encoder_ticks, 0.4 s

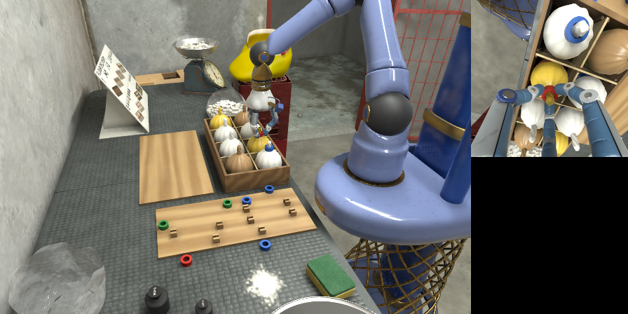R joints 106 37 72 123 -44 54 0, 307 -273 117, 1 1 -100, 99 -15 1, 20, tips 0 -18 146, 16 9 146, -16 9 146. Torso joints 456. Base. Camera 591 661 632, -18 -83 -53, -98 22 -1
3252,2469,2863,3443,1548,2657,2052,20,0,-18,146,16,9,146,-16,9,146,456,0,0,2048

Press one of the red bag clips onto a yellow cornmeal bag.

3250,2470,2861,3443,1547,2656,2053,5,1,-12,143,7,4,142,-9,6,142,456,0,0,2048
